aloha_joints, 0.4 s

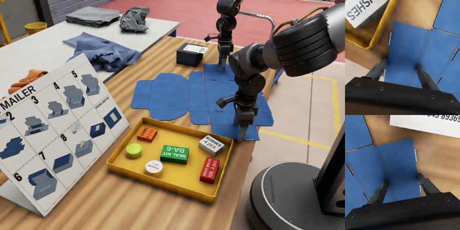R joints 80 24 -127 78 -46 0 -44, 532 -246 17, -1 5 -100, 17 -98 -5, 80. L joints 70 36 -111 98 -56 -19 -21, 443 255 17, 1 -6 -100, 18 -98 6, 80. Torso joints 874. Base. Camera 526 1025 635, 16 -78 -60, -98 -20 0
[1.225, 0.634, -1.938, 1.716, -0.975, -0.337, -0.373, 0.73, 1.389, 0.422, -2.208, 1.366, -0.803, 0.007, -0.760, 0.73, 0.874, 0.000, 0.000, 0.000]

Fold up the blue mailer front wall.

[1.239, 0.586, -1.941, 1.680, -0.978, -0.306, -0.451, 0.73, 1.351, 0.544, -2.129, 1.525, -0.845, -0.122, -0.678, 0.73, 0.875, 0.000, 0.000, 0.000]
